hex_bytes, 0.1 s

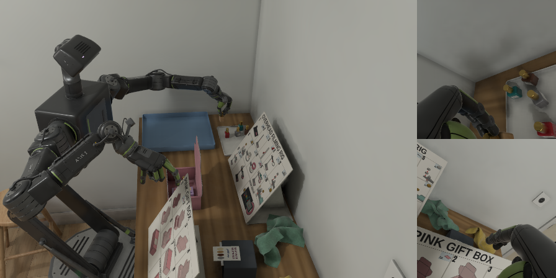R -132 810 964, 20 98 -4, 96 -21 -20, 96, tips 15 -12 123, 23 106 124, 6 106 125, -10 40 66, -21 39 60. L 99 1015 1757, -10 98 14, -80 0 -60, 7, tips 16 -34 124, 23 -52 125, 6 -59 125, -10 -40 65, -21 -39 59. Base. Camera 1142, 1 56 83, 100 -3 0

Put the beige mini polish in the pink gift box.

800800800800800800000800800800800800800800800800800800800800800800800800800800800800FFF8008008008008008007F58017F280080080080C7FD7FA800800800
